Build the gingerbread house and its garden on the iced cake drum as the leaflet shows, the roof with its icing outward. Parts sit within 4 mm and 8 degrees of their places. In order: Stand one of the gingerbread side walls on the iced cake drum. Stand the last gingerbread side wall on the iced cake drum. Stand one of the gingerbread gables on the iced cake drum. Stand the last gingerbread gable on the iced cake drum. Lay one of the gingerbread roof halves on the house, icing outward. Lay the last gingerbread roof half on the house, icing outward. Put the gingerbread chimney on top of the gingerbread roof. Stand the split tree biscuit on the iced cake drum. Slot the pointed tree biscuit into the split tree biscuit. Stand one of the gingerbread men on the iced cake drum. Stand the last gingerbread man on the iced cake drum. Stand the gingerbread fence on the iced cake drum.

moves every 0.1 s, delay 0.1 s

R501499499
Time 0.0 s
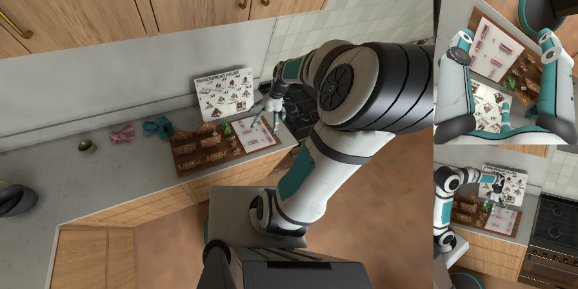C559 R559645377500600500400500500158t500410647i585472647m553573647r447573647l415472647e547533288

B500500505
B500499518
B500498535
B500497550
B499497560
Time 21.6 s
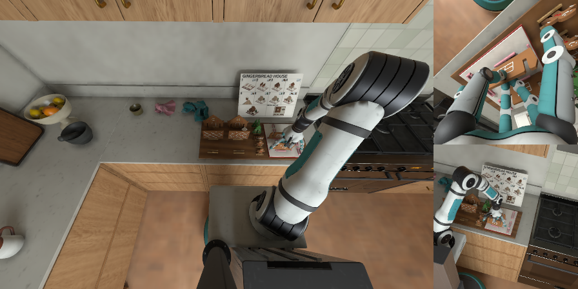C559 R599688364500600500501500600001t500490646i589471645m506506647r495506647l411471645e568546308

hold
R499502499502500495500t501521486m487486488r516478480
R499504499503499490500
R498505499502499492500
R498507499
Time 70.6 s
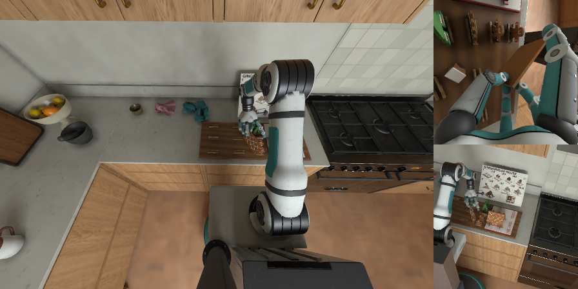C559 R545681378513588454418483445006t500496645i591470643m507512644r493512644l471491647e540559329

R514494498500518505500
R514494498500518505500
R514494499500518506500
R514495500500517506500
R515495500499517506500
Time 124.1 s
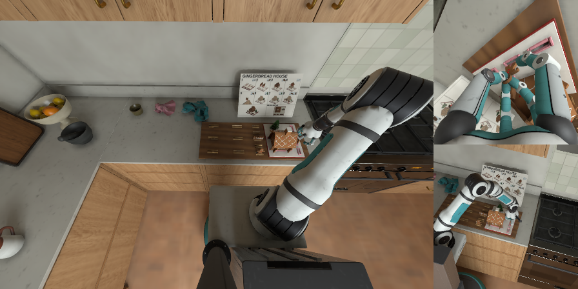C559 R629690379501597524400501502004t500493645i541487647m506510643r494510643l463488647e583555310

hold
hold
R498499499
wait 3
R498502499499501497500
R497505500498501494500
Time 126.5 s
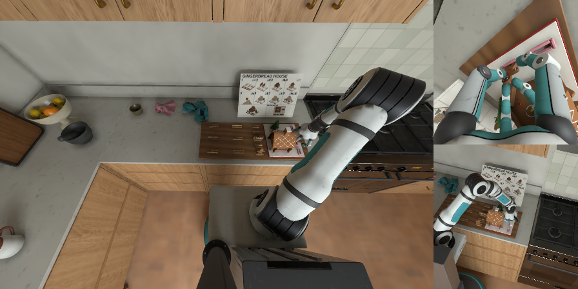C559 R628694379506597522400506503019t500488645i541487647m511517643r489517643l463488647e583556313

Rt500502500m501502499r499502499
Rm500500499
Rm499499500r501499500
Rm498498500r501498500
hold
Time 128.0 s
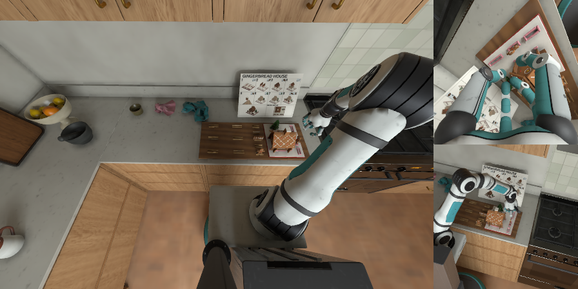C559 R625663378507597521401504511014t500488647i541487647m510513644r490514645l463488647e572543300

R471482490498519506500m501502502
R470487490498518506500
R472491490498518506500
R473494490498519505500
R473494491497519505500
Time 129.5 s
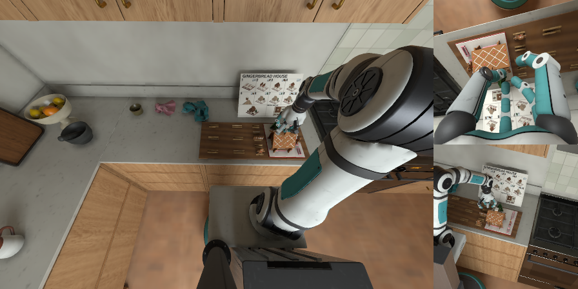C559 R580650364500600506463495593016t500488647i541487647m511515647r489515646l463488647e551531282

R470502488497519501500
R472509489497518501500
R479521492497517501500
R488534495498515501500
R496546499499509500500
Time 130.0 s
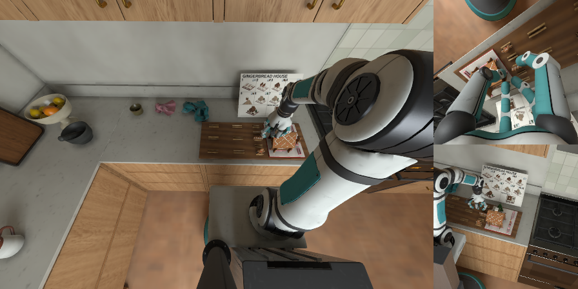C559 R566656359500600501496499600016t500488647i541487647m511515647r489515646l463488647e548531280

R499554501
R500555501
R500551500
R501540498
R501527497
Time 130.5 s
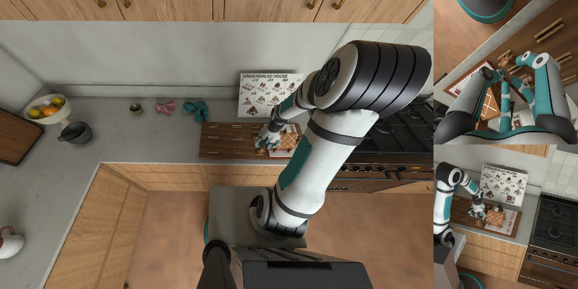C559 R565684359500600499501501600016t500488647i541487647m511515647r489515646l463488647e552537300

R501513497
hold
hold
R500499499
hold
hold
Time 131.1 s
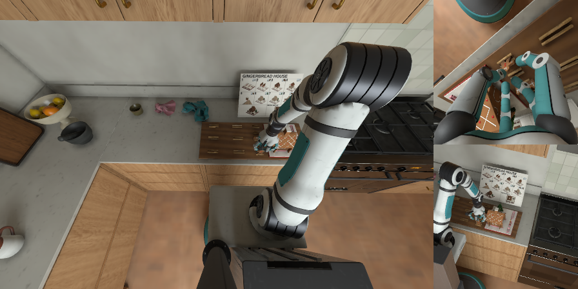C559 R565689359500600500501500600016t500488647i541487647m511515647r489515646l463488647e553540305

hold
hold
hold
R502499499
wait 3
R500509498
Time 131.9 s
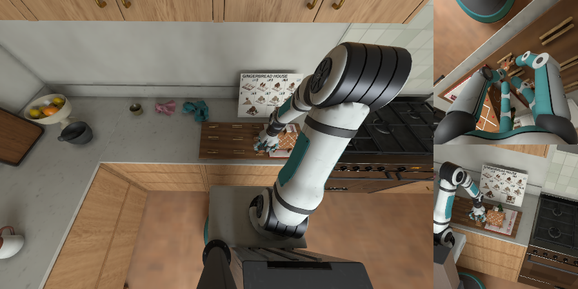C559 R566689359500600500501500600016t500488647i541487647m511515647r489515646l463488647e553541305

R500517497
R500518498
R500513499
R500507499
hold
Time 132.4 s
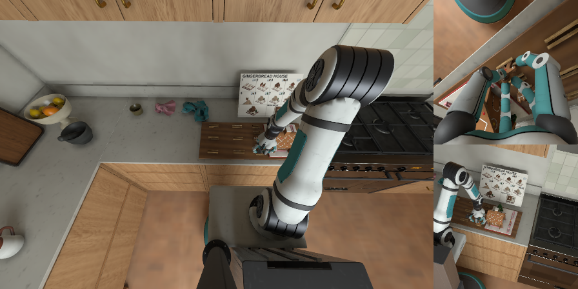C559 R566697358500600500501500600016t500488647i541487647m511515647r489515646l463488647e554544311

hold
Rt500511496m497495500r504495500
Rt500518489m493490493r507490493
Rt500517490m493490494r507490494
Rt500519486m493490493r507490493
Rt500519486m494489493r505489493
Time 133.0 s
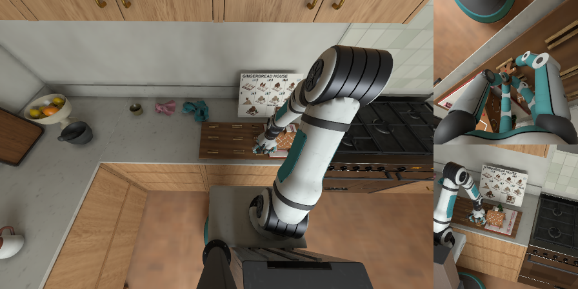C559 R566697358500600500501500600007t500496643i541487647m508513645r492513645l463488647e555544311

Rt500519486r505488493
Rt500517486
Rm495487492r505486492
Rt500516487
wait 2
R501492499500499500500
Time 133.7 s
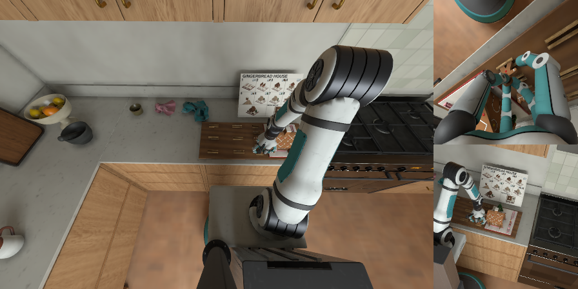C559 R566697358500600500501500600006t500498643i541487647m508514645r493514646l463488647e555544311

R502484498500497501500
R509482490500492501500
R518485483500487500500
R525489479499484500500
R528493477499483501500
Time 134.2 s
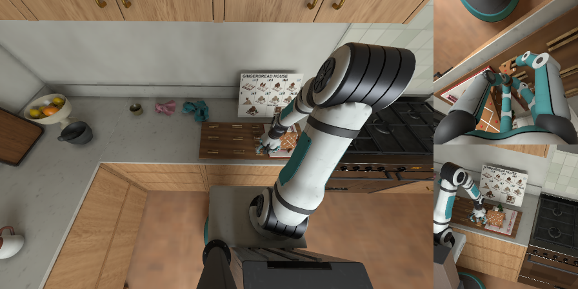C559 R571690354500600500487500599006t500498642i541487647m508514645r493514646l463488647e556539303

R528495478499482501500
R527496480500481501500
R526496482500481501500
R527496485500482501500
R528496490500482501500
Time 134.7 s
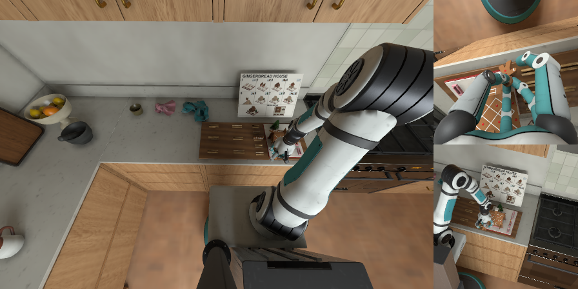C559 R584688344497600499457499590006t500498642i541487647m508514645r493514646l463488647e561538298

R529496493500482501500
R530496496500482501500
R530496499500482501500
R529496502501482501500
R528496506501482501500
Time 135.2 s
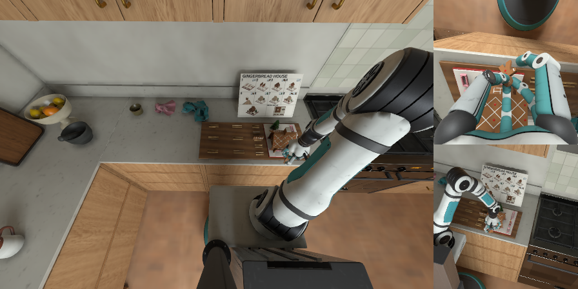C559 R599686342495600498429498571006t500498642i541487647m508514645r493514646l463488647e568539296

R526497509501482501500
R526498512501481501500
R526497514502482501500
R526496517502482501500
R525497519502482501500
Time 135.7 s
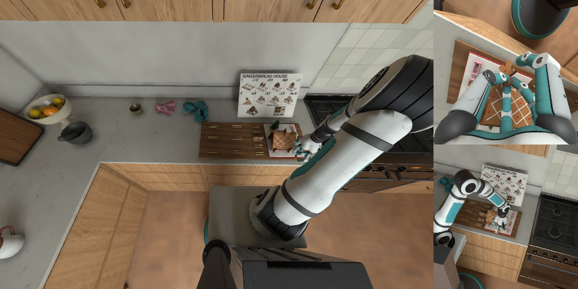C559 R614684347493600499410494543006t500498642i541487647m508514645r493514646l463488647e575544299

R523498521502482501500
R523502522503483501500
R523507522503483501500
R516513514502486500500
R509516506502490500500
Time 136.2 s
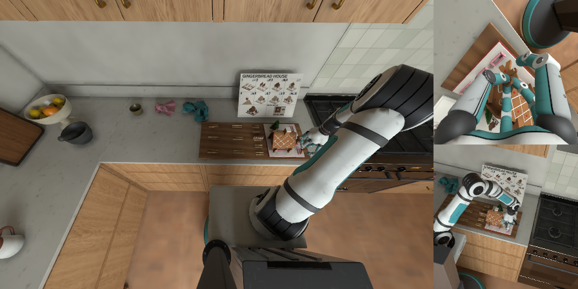C559 R627685359490600500401490510006t500498642i541487647m508514645r493514646l463488647e583552306

R503510501
hold
R499499499
hold
hold
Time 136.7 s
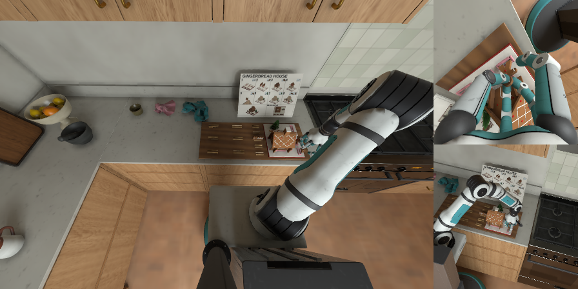C559 R629690361490599500401490501006t500498642i541487647m508514645r493514646l463488647e586555308

R499499499500499500500
hold
R499499499
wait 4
R499499499
hold
hold
R501500500500500506500
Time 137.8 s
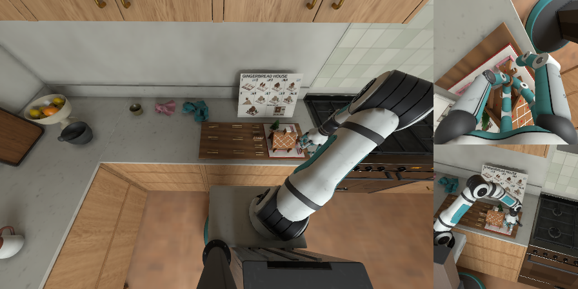C559 R629690361490599500401490501006t500498642i541487647m508514645r493514646l463488647e586555309

R502502500501500511500
R503505500501500509500
R502508500500500503500
R499508500
R498506500
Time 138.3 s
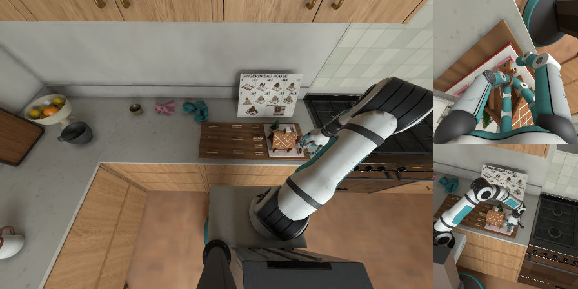C559 R629693362479598500402479500006t500499642i541487647m507514645r493514646l463488647e590560310

hold
hold
hold
hold
hold
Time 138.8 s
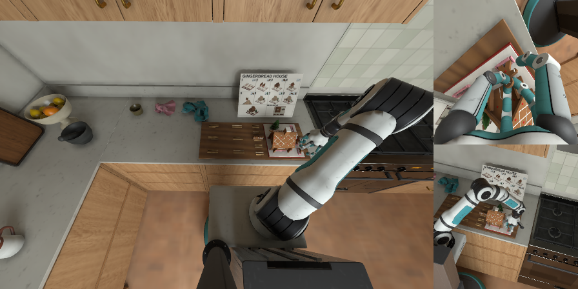C559 R630693362479598500402479500007t500500641i541487647m507515646r493515646l463488647e591561311

hold
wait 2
R499497500499500501500
R499492500498500502500
R499493500
R499496499500500501500
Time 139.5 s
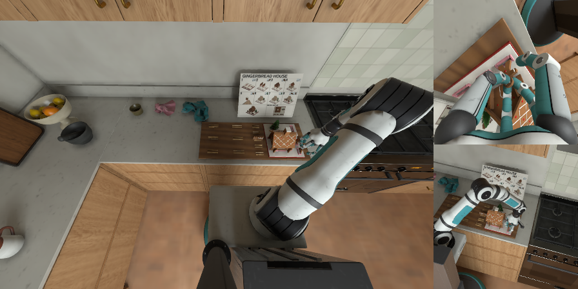C559 R629692362478597499403478501006t500500641i541487647m507515646r493515646l463488647e591561310

hold
hold
hold
hold
hold
R500503499500499501500
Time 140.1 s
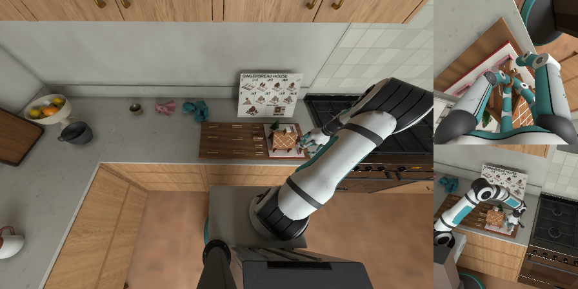C559 R629691362477597499403477501007t500499641i541487647m507515646r493515646l463488647e591561310

R501508499
R501509499
R500507499
R499504498
hold
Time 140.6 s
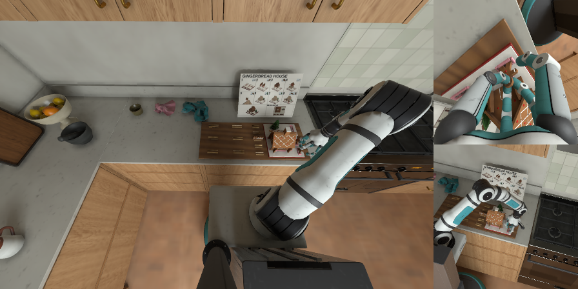C559 R630695362476597498403476500006t500500641i541487647m507516646r493515646l463488647e593563312

hold
hold
hold
hold
R500500499
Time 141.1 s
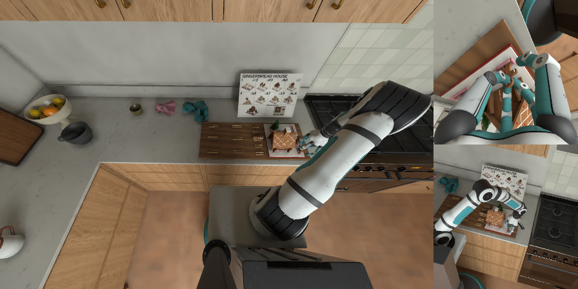C559 R630695362476597498403476500007t500499641i541487647m507515646r493515646l463488647e593563312

hold
hold
hold
Rt500487508m505504500r495504500
Rt500483509m506503500r494503500
Rt500481509m507502500r493502500
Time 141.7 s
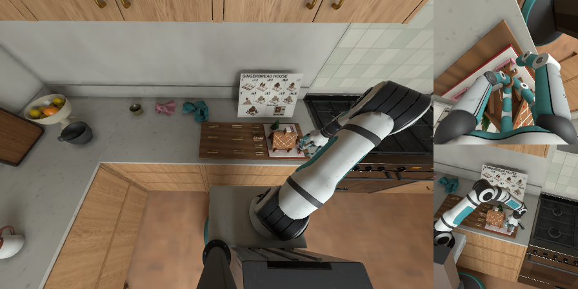C559 R630695362476597498403476500008t500499642i541487647m508516645r493516646l463488647e593563312

Rt500492503m506505500r494504500
Rt500506497m503503501r497503501
Rt500511495m501502501
Rt500508497r500501501
hold
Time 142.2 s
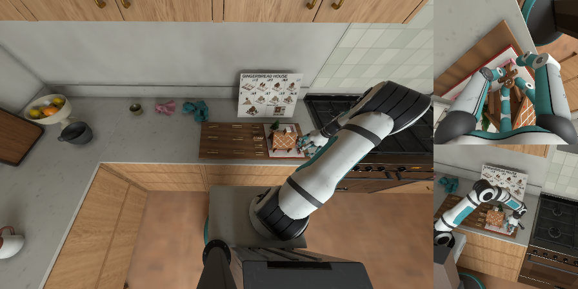C559 R630696362476597498403476500025t500489647i541487647m515520646r485520646l463488647e593563312

hold
hold
hold
hold
hold
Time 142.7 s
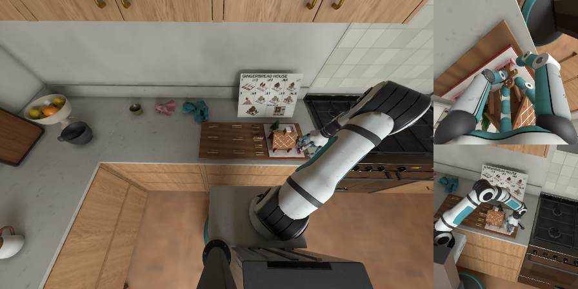C559 R630696362476597498403476500023t500492646i541487647m515520646r485520647l463488647e593563312

hold
hold
hold
hold
R500490499
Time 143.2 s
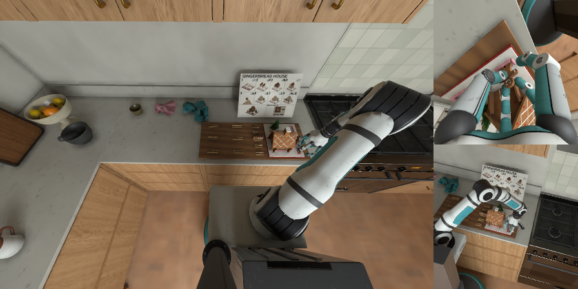C559 R630696362476597498403476500023t500492646i541487647m515520646r485520647l463488647e593563312

R500480500500501500500
R498468499498504499500
R497459499496508498500
R497451499495513496500
R497448499493516495500
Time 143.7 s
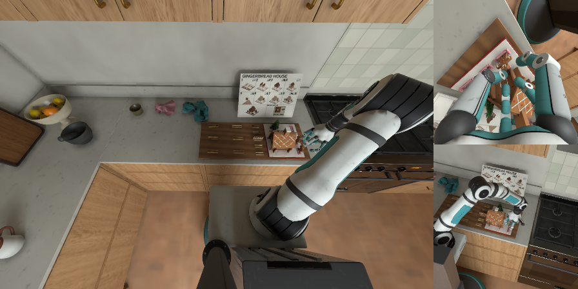C559 R630681362478598497403478509023t500492646i541487647m515520646r485520647l463488647e588557308

R493448501493516495500
R487452505494516494500
R476461508495517494500
R467470510495517494500
R461480513496517494500
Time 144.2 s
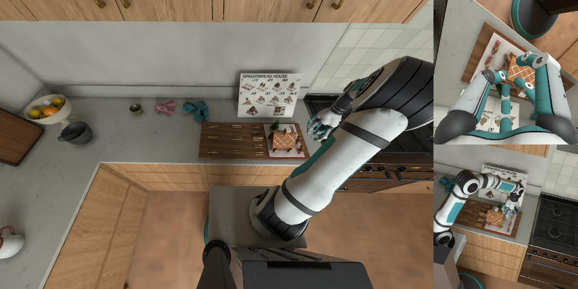C559 R622657364487599492409492541023t500492646i541487647m515520646r485520647l463488647e576545301

R459487515497517493500
R459494516497517493500
R460499515498517493500
R461504514499517493500
R461506513501517494500
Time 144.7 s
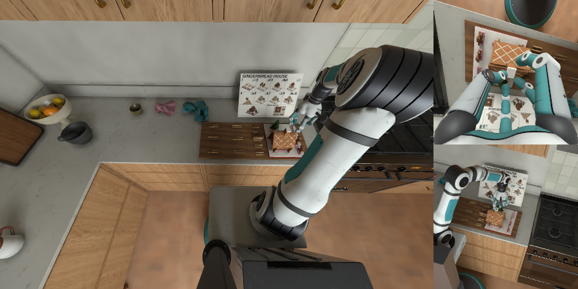C559 R601652373498599489426506567023t500492646i541487647m515520646r485520647l463488647e563540300

R461508513501518494500
R461510514502518494500
R461515514503517494500
R463519513503517494500
R465524512504518494500
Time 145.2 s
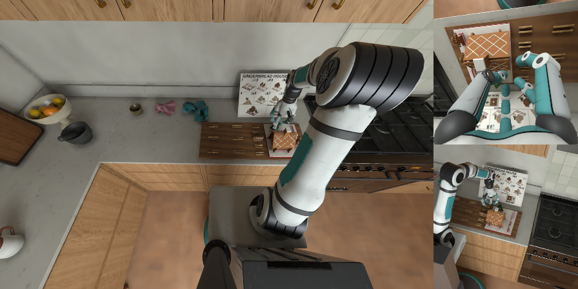C559 R580659381507599491453511588023t500492646i541487647m515520646r485520647l463488647e555540303

R468530511505518495500
R474536509505517495500
R480542507505517496500
R488547504506517497500
R495548501507515497500
